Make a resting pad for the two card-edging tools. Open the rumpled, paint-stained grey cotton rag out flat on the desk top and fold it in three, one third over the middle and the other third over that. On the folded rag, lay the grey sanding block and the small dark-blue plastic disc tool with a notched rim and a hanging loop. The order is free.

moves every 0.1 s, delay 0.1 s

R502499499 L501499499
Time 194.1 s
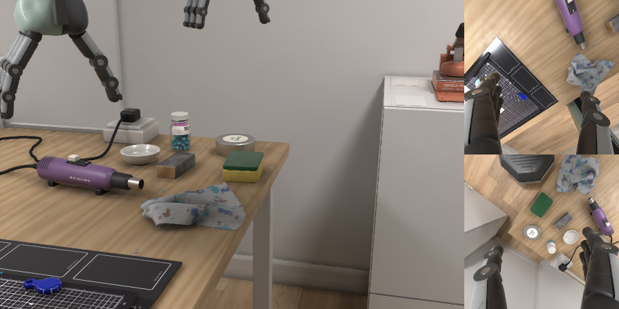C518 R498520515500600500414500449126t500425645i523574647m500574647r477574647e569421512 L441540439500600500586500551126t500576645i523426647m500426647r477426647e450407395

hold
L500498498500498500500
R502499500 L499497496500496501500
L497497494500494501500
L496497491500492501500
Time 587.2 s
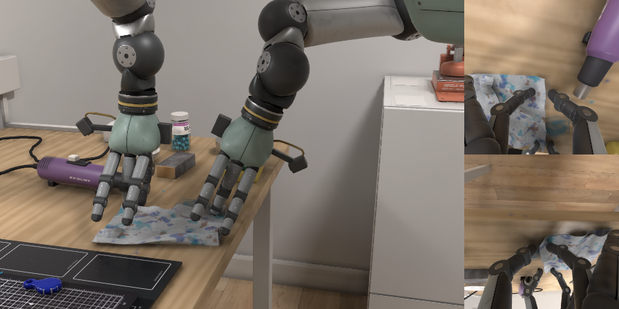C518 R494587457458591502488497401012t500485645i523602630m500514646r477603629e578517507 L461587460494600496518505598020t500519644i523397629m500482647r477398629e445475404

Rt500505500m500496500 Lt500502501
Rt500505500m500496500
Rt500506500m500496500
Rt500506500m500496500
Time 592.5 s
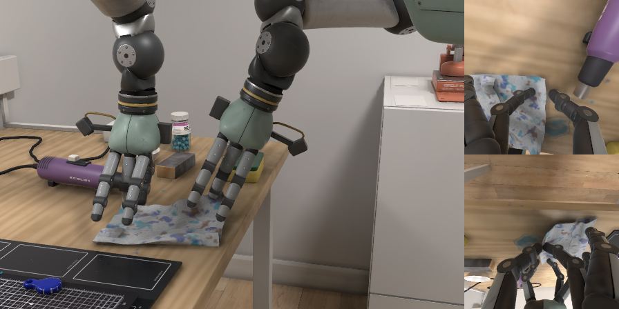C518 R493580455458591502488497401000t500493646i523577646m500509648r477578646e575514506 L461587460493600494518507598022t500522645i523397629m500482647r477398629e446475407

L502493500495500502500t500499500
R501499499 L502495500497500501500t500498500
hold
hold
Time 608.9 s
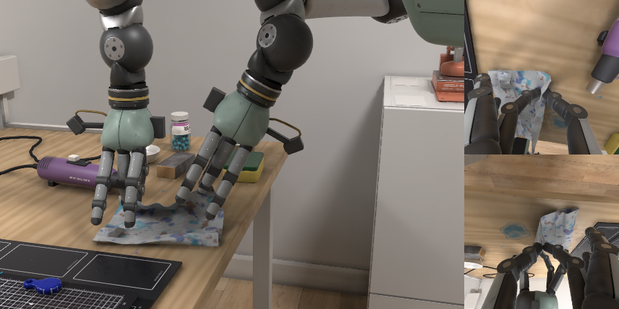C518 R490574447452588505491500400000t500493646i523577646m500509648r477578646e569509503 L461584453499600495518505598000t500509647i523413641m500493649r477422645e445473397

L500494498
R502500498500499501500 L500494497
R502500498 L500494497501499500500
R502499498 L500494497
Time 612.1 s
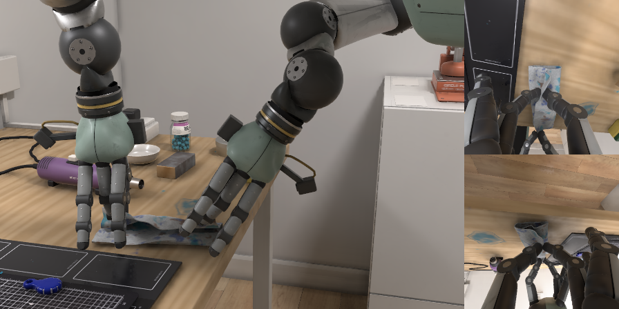C518 R491581431440580502497500400000t500493646i523577646m500509648r477578646e570515499 L459580434508599506509493599000t500509647i523413641m500493649r477422645e451476364

R501503497e504507498 L501502497501499499500
R501503497e502505498 L501502497
R501502496500500501500 L501501497
R501502497 L501501497
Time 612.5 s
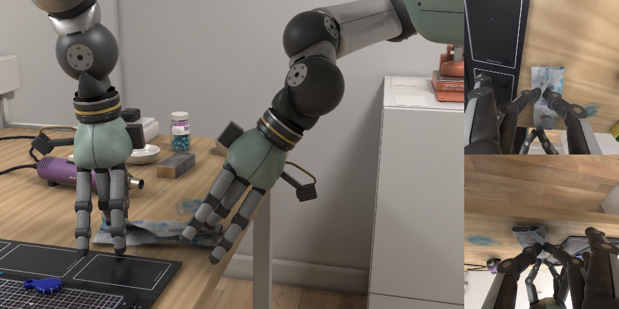C518 R491582430439579501498500400000t500493646i523577646m500509648r477578646e571517498 L459582433509599507508492599000t500509647i523413641m500493649r477422645e452476362

R501502498501500501500e503506498 L501501497
R501502498e505509498 L501501497501500500500
R502502498500500501500e504507498 L501501498
R501500498e502504499
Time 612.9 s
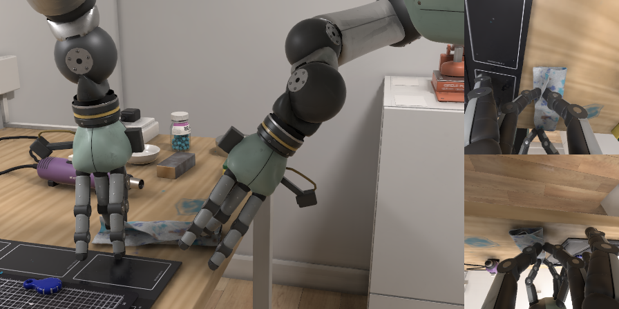C518 R491584429438579502498501400000t500493646i523577646m500509648r477578646e573520498 L459583432509599508508491599000t500509647i523413641m500493649r477422645e452476361

hold
hold
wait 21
R501499501
R501500503
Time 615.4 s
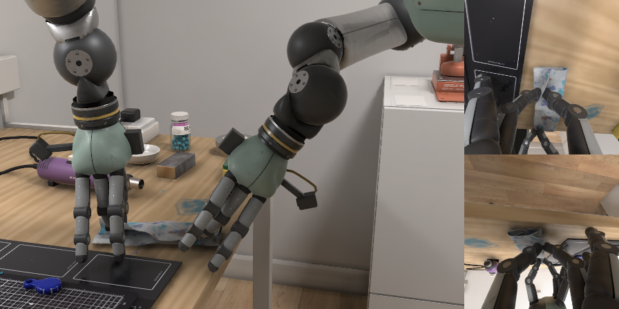C518 R491584429438578502498501400000t500493646i523577646m500509648r477578646e573520498 L459583432509599508508491599000t500509647i523413641m500493649r477422645e452476361

R501500504
R502499504
R502499504
R501500504
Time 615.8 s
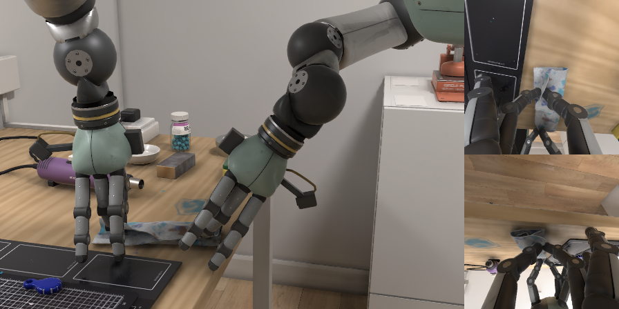C518 R491584431438578502498501400000t500493646i523577646m500509648r477578646e574520499 L459583432509599508508491599000t500509647i523413641m500493649r477422645e452476361

hold
hold
R501499500 L501499499
hold
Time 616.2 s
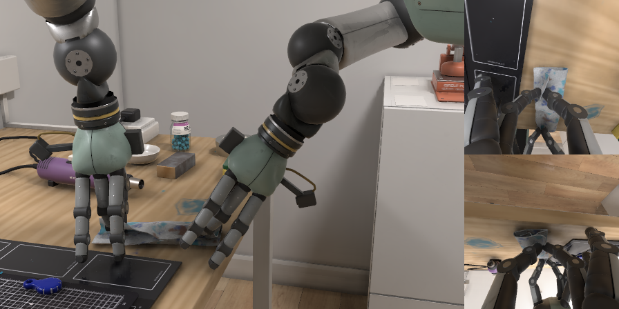C518 R491584431438578502498501400000t500493646i523577646m500509648r477578646e574520500 L459583432509599508508491599000t500509647i523413641m500493649r477422645e452476361

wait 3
Rt500513494i500501499m500481491r500500499
Rt500508495i500507496m500487493r500507496 Lt500482490i500496497m500528483r500494497
Rt500498498i500517490m500498497r500517490 Lt500497495i500489492m500508493r500486492
Rt500491499i500518489m500506499r500523485 Lt500507498m500493497r500482489
Rt500490499i500513491m500508499r500516489 Lt500509499m500491498r500484489
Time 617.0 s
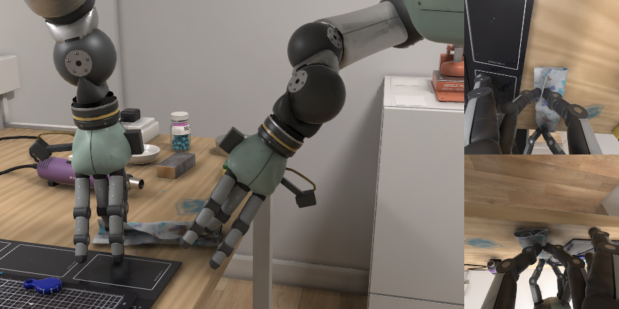C518 R491584432438578502498501400000t500491645i523588640m500509647r477589639e574520500 L459583431509599508508491599000t500510645i523408638m500492647r477413640e452477361

Rt500491499i500510492r500509493 Lt500510500m500490500r500487491
Rt500495500i500507495m500504500r500504496 Lt500505500i500496496m500495501
Rt500498500m500501500 Li500496496
Ri500502498
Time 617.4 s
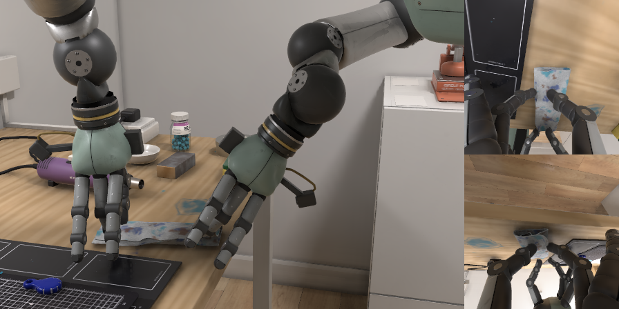C518 R491584432438578502498501400016t500482645i523602630m500516646r477601630e574520500 L459583431509599508508491599017t500518644i523402633m500483646r477398630e452477361

R501499499r500501500 L501499499499500500500t500499500i500498498m500501500
R501498498499499500500i500501499r500500501 L500499499498499500500
R502498497i500502498r500500501 L499499498498499501500
R502498497499500500500 L499499498498500501500
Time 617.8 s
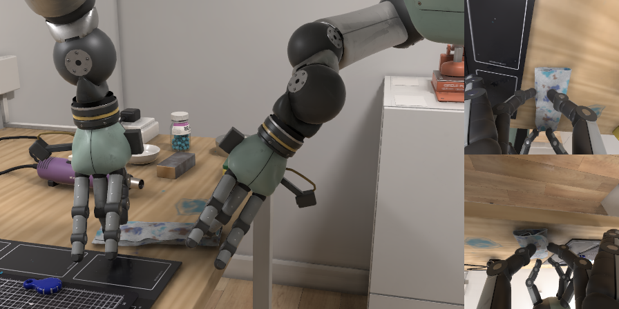C518 R491584431438579501499500400017t500482645i523600632m500516646r477603629e574520500 L459583431509599506508493599016t500518644i523404635m500484646r477398629e452476362

Ri500504497 L499498498497500501500
R501498497498500500500r500501499 L499498498497500501500
R501499497i500502498 L499499498497500501500
R501499497498500501500i500501499 L498499497497500501500
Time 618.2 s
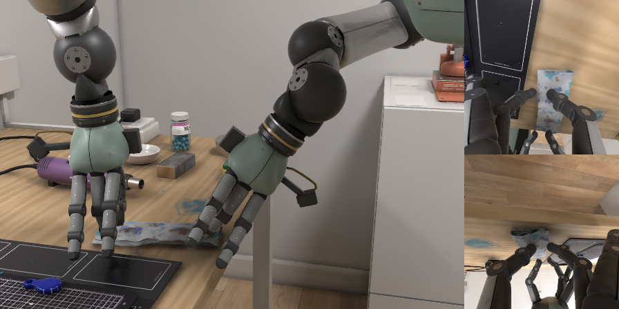C518 R491583430438579499499498400017t500482645i523602629m500516646r477601631e574520500 L458583430508600502508497600016t500517644i523404635m500484646r477398629e451476364

R501498497498500501500 L498498497496500501500
R502499497 L499498498496500501500
R501499497498500500500 L500499498496500501500
R501499497498500500500 L499499497496500501500
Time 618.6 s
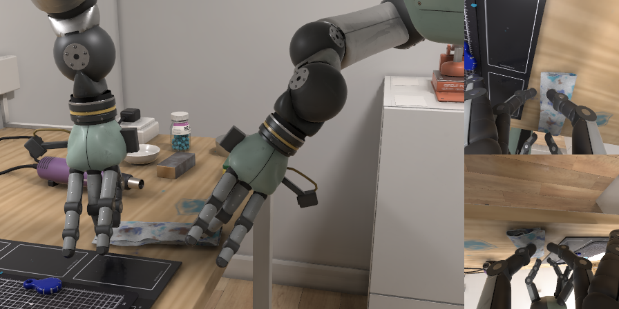C518 R491583428438578497499495400017t500482645i523603629m500516646r477601631e575520500 L457583429506600497508503600016t500517644i523404635m500484646r477398629e450475368

R501500498498500500500 L499499497496500501500
R501501498498500501500 L500500497496500501500
R501501498498500501500 L500501497495500502500
R501501498498499500500 L500501498495500502500
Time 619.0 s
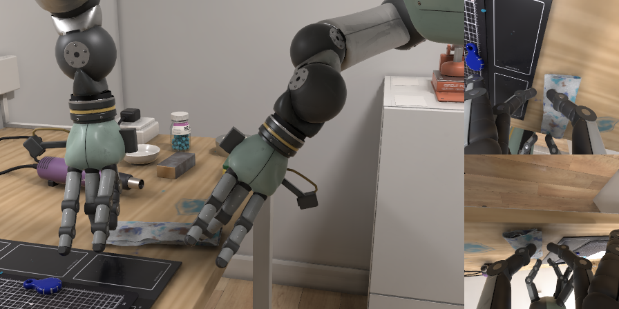C518 R491584427437578495499492400017t500482645i523603629m500516646r477601631e575520501 L456583428505599491508509599016t500517644i523404635m500484646r477398629e448475372

R501501499498499500500 L501501498496500501500
R501500500498500500500 L501501498497500501500
R501500499 L501501498497500501500
R501501499499500501500 L501501499
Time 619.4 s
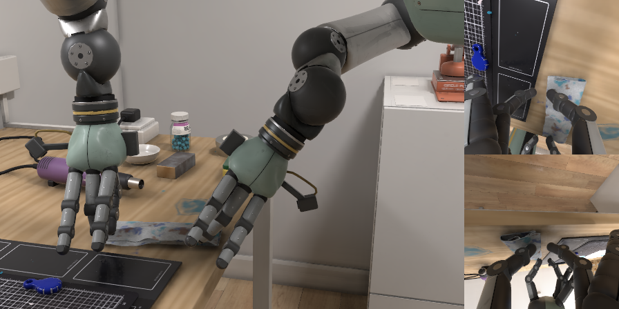C518 R491584427438578492499489401017t500482645i523603629m500516646r477601631e576520501 L456584427503599485507515599016t500517644i523404635m500484646r477398629e447475376

L501501500498500501500
R501501500499500500500 L501501499498500501500
R501501500499500500500 L501501499498500500500
R501501500 L501502499498500500500
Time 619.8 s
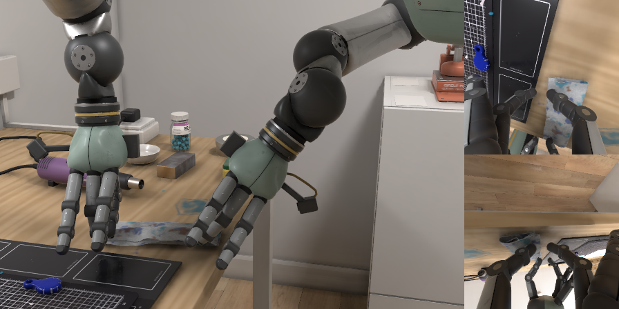C518 R491585427437577491499488401017t500482645i523603629m500516646r477601631e576520502 L456585427502598482507518598016t500517644i523404635m500484646r477398629e447475379

R502501500 L501502500
R502501500499500500500 L501501500499500501500
R501501499 L501501500
R501501499 L501501500499500501500
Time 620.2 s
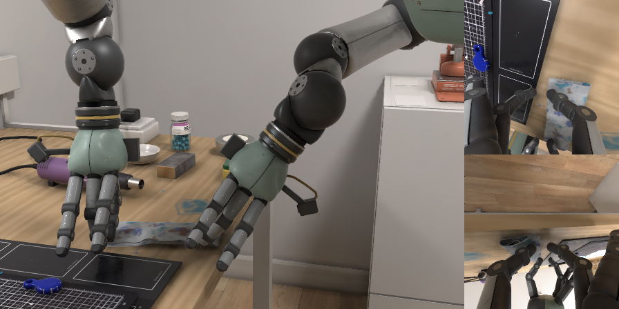C518 R491586427437577490499487401017t500482645i523603629m500516646r477601631e577521502 L456586427502598480507520598016t500517644i523404635m500484646r477398629e446475381

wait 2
Lt500501501
R501499500
hold
R501497500 L501498500
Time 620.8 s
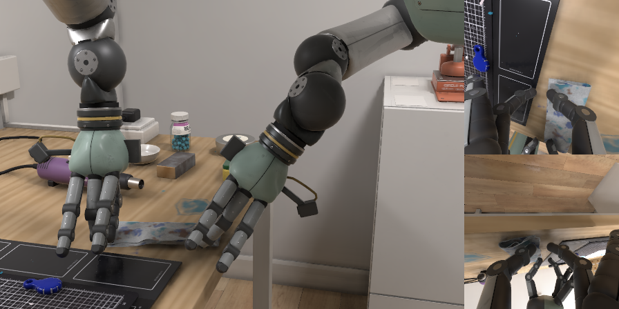C518 R491586427437577490499487401017t500482645i523603629m500516646r477601631e577521502 L456586427502598479507521598016t500517645i523404635m500484646r477398629e446475382

R501496500 L501496500501500499500
R501495500501500499500 L501495499
R501494500 L501495499501499500500
R501494500501501499500 L502494500502499500500
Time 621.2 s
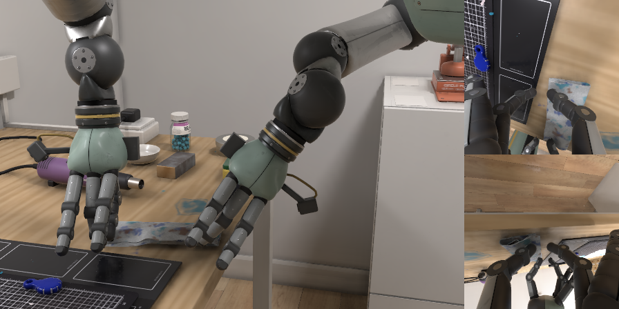C518 R491585427438578491499488401017t500482645i523603629m500516646r477601631e576521502 L456585426503598480507520598016t500518645i523404635m500484646r477398629e446475380

R501495501501501499500 L502494500
R500495500501501499500 L501495500502500500500
R500495500501500498500 L501496501502500499500
R501496501502500498500 L501496502503500499500
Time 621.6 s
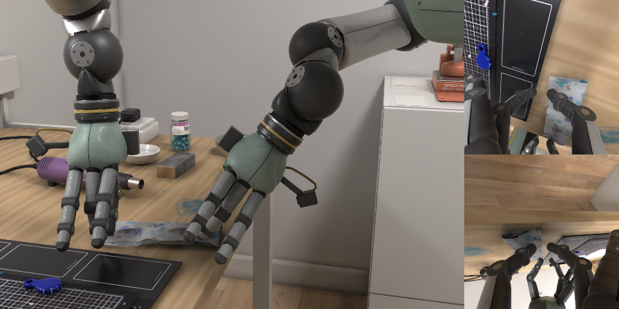C518 R491583428439579492498489401017t500482645i523603629m500516646r477601631e576521500 L456583427503599483506517598016t500518645i523404635m500484646r477398629e447475377

R501497504502501499500 L502497504504499499500
R500498507502500499500 L502497509504499499500
R500499511503500499500 L502498513504500499500
R500499513503500499500 L502498515505500499500
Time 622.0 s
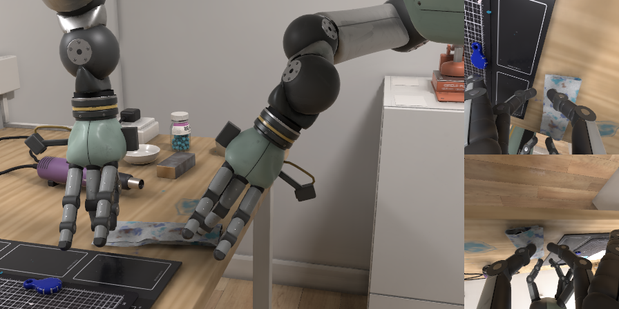C518 R490582430441581495498492400017t500482645i523603629m500516646r477601631e575521500 L456582430505599488506511599016t500518645i523404635m500484646r477398629e447475375

R500498513503500500500 L503498515505500499500
R500499510503500500500 L503499511504500499500
R501500506 L502500507503500499500
R500501504 L501501504502500500500
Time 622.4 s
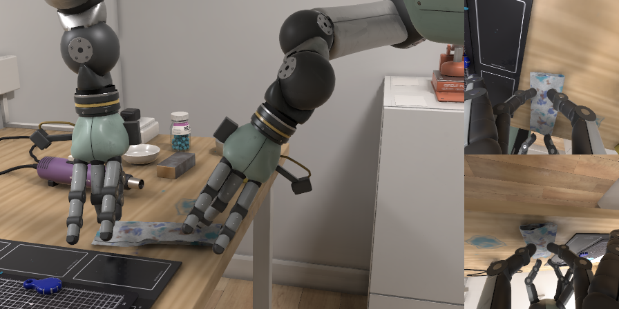C518 R490582435442581498498496400017t500482645i523603629m500516646r477601631e575520501 L457582436506600495506505600016t500518645i523404635m500484646r477398629e447475376

R500503503e498496501 L501502503
R501505502 L502504502
R501505502 L502506501
R501506501 L501506501
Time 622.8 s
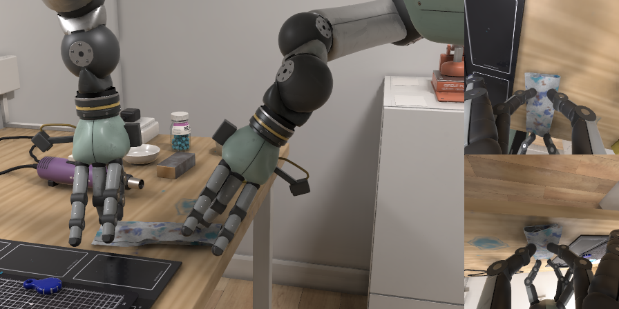C518 R490583436442581498497496400017t500482645i523603629m500516646r477601631e575519502 L457583437506600496506504600016t500518645i523404635m500484646r477398629e447475377

R501506500 L501505501
R501505500 L501505500
R502504500 L501504499
R502503500 L501502500
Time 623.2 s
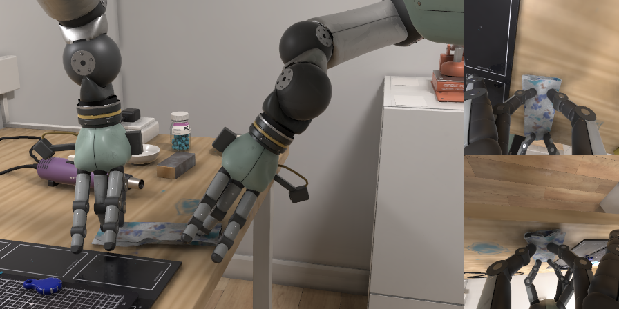C518 R489586437441581498497496400016t500482645i523603629m500516646r477601631e576519502 L457587437506600496506504600016t500518645i523404635m500484646r477398629e447476378

Rt500502499i500499501m500497499r500501499
Rt500505499i500495504m500492498r500499501
Rt500506498i500494505m500491497r500495504
Ri500494505r500493506
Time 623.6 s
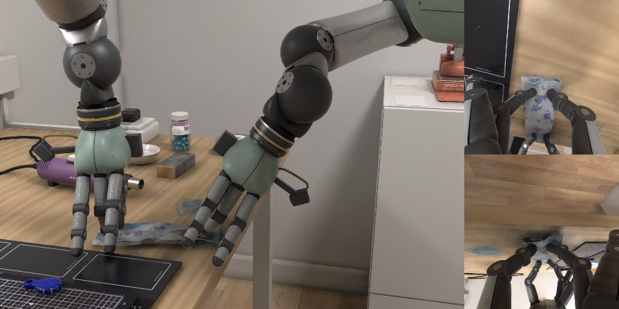C518 R490587437442581498497496400009t500485644i523600631m500512645r477600632e576519502 L457587437506600496506504600016t500518645i523404635m500484646r477398629e447476378

Rt500502500i500494505m500498500r500494505
Rt500500501i500494505m500501501r500496503
Rt500499501i500496503m500503502r500500499
Ri500501499r500502498
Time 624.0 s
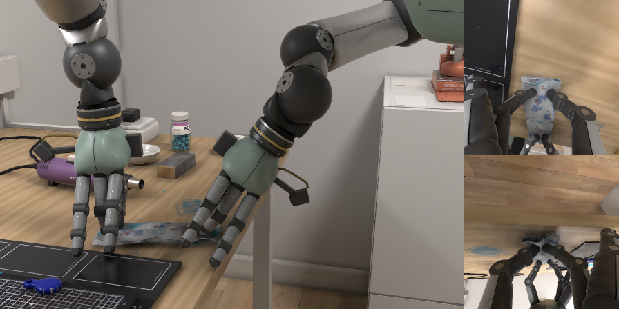C518 R490587437442581498497496400004t500487644i523593637m500509644r477593637e576519503 L457587437506600496506504600016t500518645i523404635m500484646r477398629e447476378

Ri500504497m500502501r500504497
Rt500497501i500507495m500504501r500503498
Rt500493501m500507501r500510492
Rt500492501i500504497m500508501r500508494
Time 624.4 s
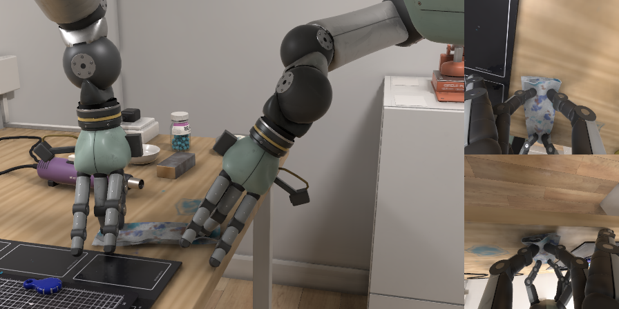C518 R490587437442581498497496400007t500487644i523595636m500511646r477593637e576519503 L457587437506600496506504600016t500518645i523404635m500484646r477398629e447476378

Ri500504497r500507494
Rt500496500i500504497r500504496
Rt500497500i500504496m500503500
Ri500504496
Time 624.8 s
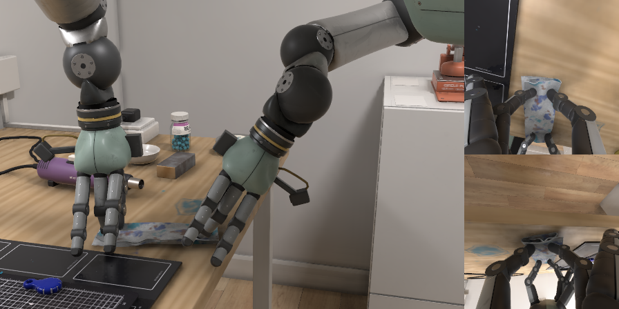C518 R490587437442581498497496400021t500480645i523599632m500518646r477601630e576519503 L457587437506600496506504600016t500518645i523404635m500484646r477398629e447476378

Ri500503497 Lt500500499
Rm500502501
Rm500502501 Lt500501500
hold
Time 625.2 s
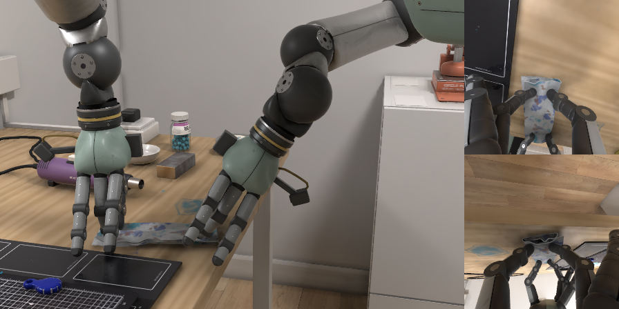C518 R490587437442581498497496400023t500479645i523602629m500519646r477602629e576519503 L457587437506600496506504600016t500517644i523404635m500484646r477398629e447476378

Rt500499501
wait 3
R501490500 L502495499
R500480500 L502491499m500500501
R501477499t500501500 L501488499
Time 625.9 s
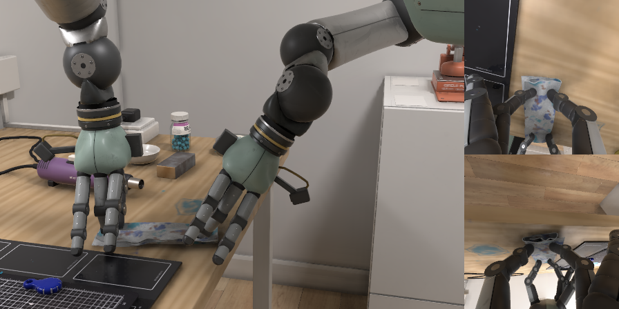C518 R490584437442581498498496400025t500478645i523602629m500520647r477603629e576519503 L457586437506600496506504600016t500518645i523404635m500484646r477398629e447476377

R502478500501501499500m500499500 L501487499
R503480502501502499500 L501488500m500500499
R506481504501503498500 L500488500
R511482509501503497500 L501489499
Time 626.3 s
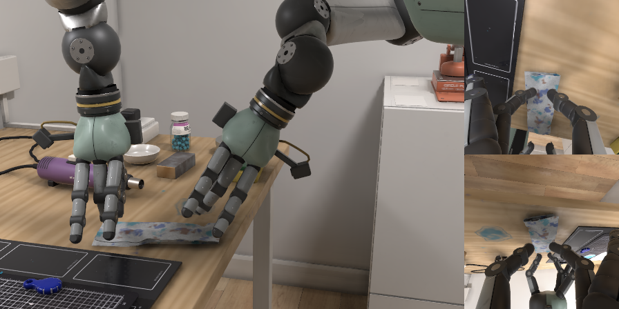C518 R490575437442582500496497400023t500479645i523602629m500520647r477603629e574519501 L457581437506600496506503600016t500518645i523404635m500484647r477398629e447475376

R515482512501503497500e498494503 L501491498500501501500
R519483517501504498500e496482512 L500492496501502501500
R523483521501504498500e495471519 L500491494
R526484525501504497500e497464523 L499491491501501501500
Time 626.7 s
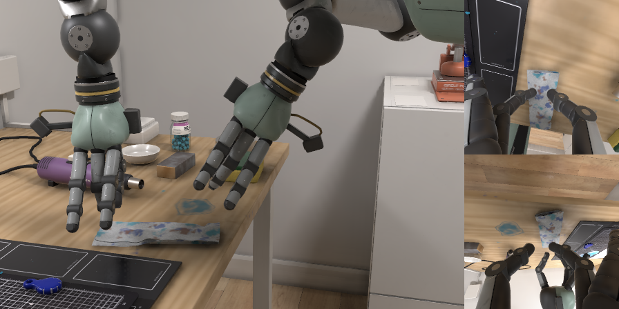C518 R497568444445584503491498400023t500479645i523602629m500519647r477603629e574512506 L456577436505600497508503600016t500518645i523404635m500484646r477398629e448474372

R528485526501504496500e500460525 L499491489501501502500
R529486527501505496500e503457525 L498492485501502502500
R528487527501505496500e505456523 L497492484
R527487526500505497500e508456522 L497493483501501501500
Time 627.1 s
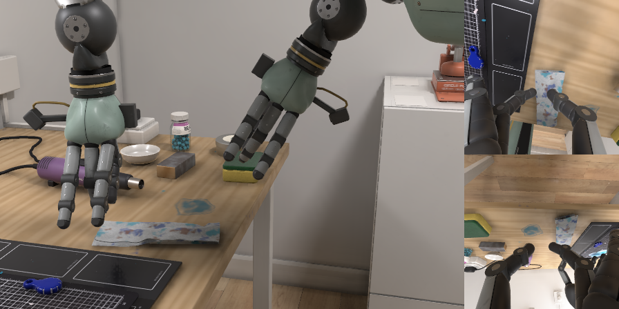C518 R509562455449586508484500401023t500479645i523602629m500519647r477603629e575494517 L455574431503600498510502600017t500518645i523404635m500484646r477398629e451474364

R525488524500505497500e509457520 L497494482501502502500
R525487525500505497500e512456518 L497495481
R525487525499505498500e517456518 L497496481501502501500
R526487526499505498500e520456516 L497497482501502501500
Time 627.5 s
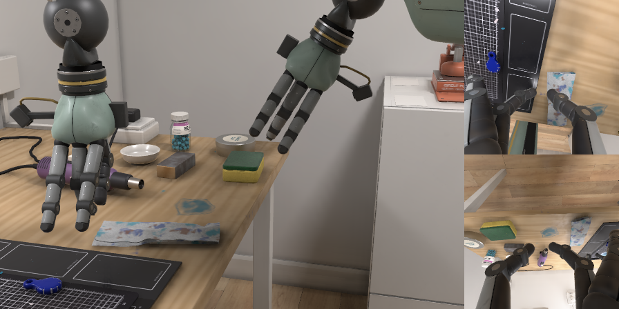C518 R519557467453588511477500403023t500479645i523602629m500519647r477603629e581475525 L453572423502600499512500599017t500518645i523404635m500484646r477398629e456476354

R526487526499505497500e522456513 L497498483
R526488526499505497500e524457511 L497499484500501501500
R526488527499505498500e529466512 L497499484
R525489527499505498500e532480513 L497499485500502500500
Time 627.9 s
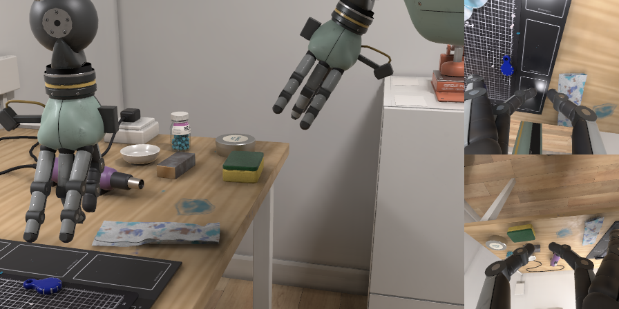C518 R530551478457589514470500405023t500479645i523602629m500519647r477603629e592458531 L451571416500600500514500599017t500518645i523404635m500484646r477398629e460478347

R525491526499505498500 L498500485e507497489
R524491526500504498500 L497500485500501501500e506493491
R524492525500504498500 L497500485500501501500e506493491
R522493524500505498500 L497500486500501500500e507495491
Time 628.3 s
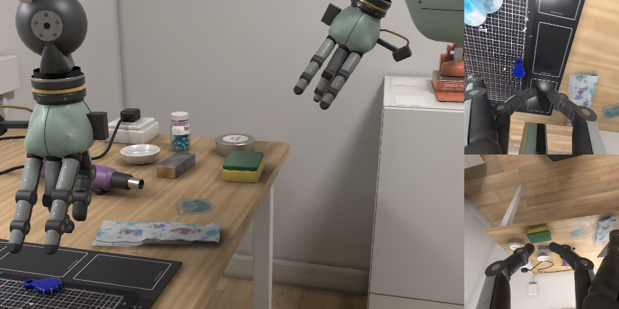C518 R541548490460590515463500407023t500479645i523602629m500519647r477603629e607454537 L450572409500600500516500599017t500518645i523404635m500484646r477398629e464476342

R521493523499505498500 L498501486500501500500e506496492
R521494522499504498500 L497502487500501500500
R521494522500504498500 L497502487500501500500
R519494521500504499500 L498501488500501500500
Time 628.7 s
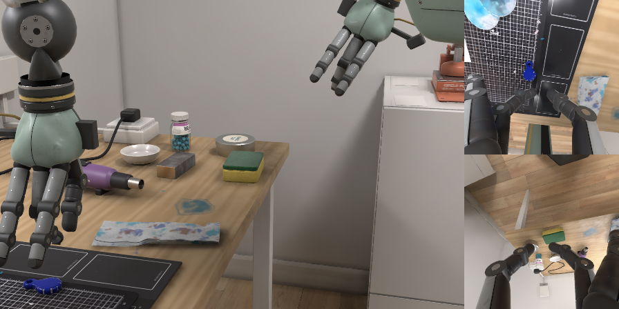C518 R549545500464592517457500410023t500479645i523602629m500519647r477603629e622453540 L448573404501600500518500598017t500518645i523404635m500484646r477398629e467475338

R518496520500503499500 L499502488
R517497519500503499500 L499503489500501501500
R516498517500503499500 L498503490500501501500
R514498515500503499500 L499502491500501500500
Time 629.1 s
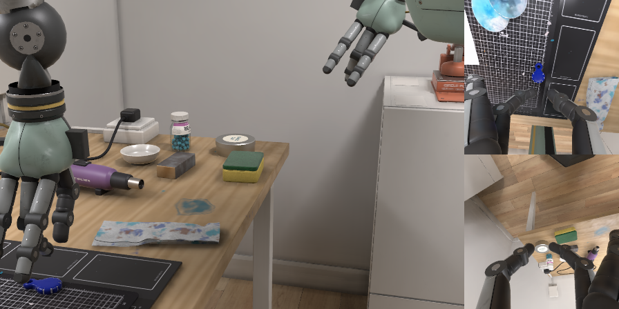C518 R557543509466592518453500412023t500479645i523602629m500519647r477603629e635453541 L447574399500600500519500598017t500518645i523404635m500484646r477398629e470474335

R511498514500502499500 L499502492
R507499508 L500501495
R503499502
L501499500
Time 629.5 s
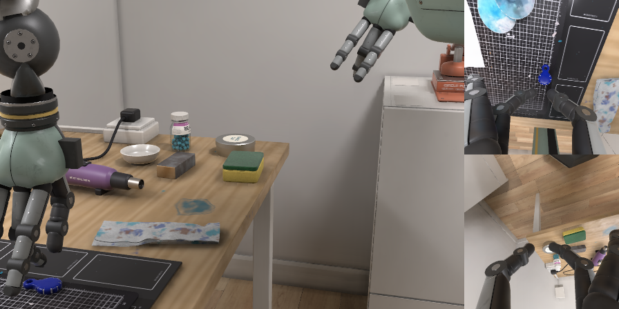C518 R560543513468593519451501413023t500479645i523602629m500519647r477603629e640454541 L446575396500600500520500598017t500518645i523404635m500484646r477398629e471474334

hold
hold
hold
Lt500502501i500497498m500497501
Lt500516505m500483505
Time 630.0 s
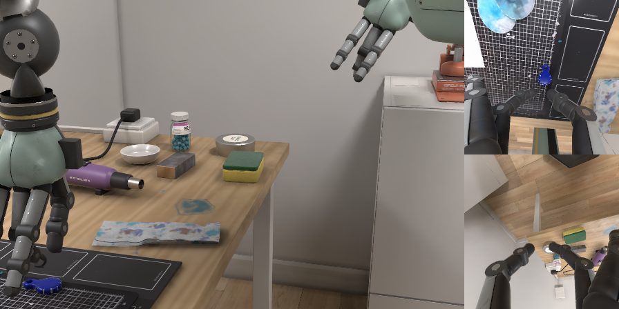C518 R560543514468593519451501413023t500479645i523602629m500519647r477603629e640454541 L446575396500600500520500598017t500518645i523404635m500484646r477398629e471474334

Lt500533506i500496497m500463505
Lt500548501i500495496m500453500
Lt500543496i500496496m500459495
hold
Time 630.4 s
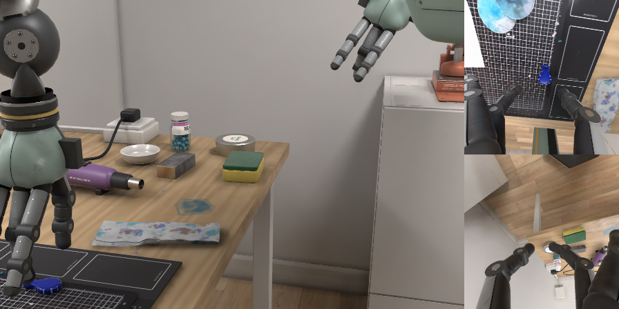C518 R560543514468593519451501413023t500479645i523602629m500519647r477603629e640454541 L446575396500600500520500598093t500554651i523399631m500443651r477398629e471474334

Lt500515495
Lt500508497
hold
Lt500499499m500504500
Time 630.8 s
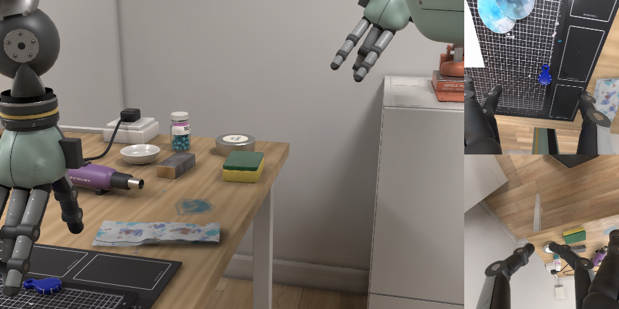C518 R560543514468593519451501413023t500479645i523602629m500519647r477603629e640454541 L446575396500600500520500598126t500574645i523398629m500426647r477398629e471474334

L501500500t500494500m500507500
L501501500t500491500m500510500
L501502500500499500500t500490500m500510500
L500502501t500491500m500510500
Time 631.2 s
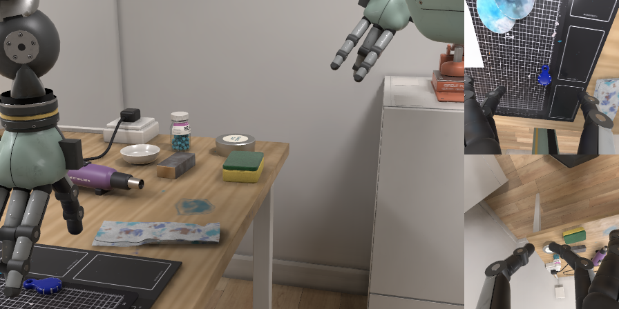C518 R560543513468593519451501413023t500479645i523602629m500519647r477603629e640454541 L446576396500600500520500598114t500567645i523398629m500436647r477398629e471474334

L500502501500499500500t500492500m500510500
L501502500500499501500t500494500m500511500
L501502500500498501500t500494499m500511500
L501502501t500493499m500511497
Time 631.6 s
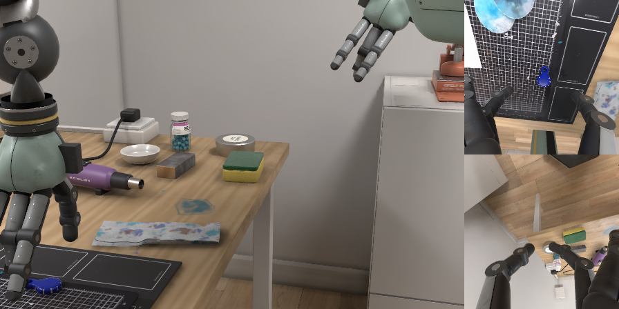C518 R560543514468593519451501413023t500479645i523602629m500519647r477603629e640454541 L446577397500600500518500598092t500558646i523398629m500449647r477398629e470474335

L500502501500499500500t500492499m500511492
L500503501500499500500t500492500m500511489
L500503501500498500500t500491498m500510487
L500502501t500491495m500510491
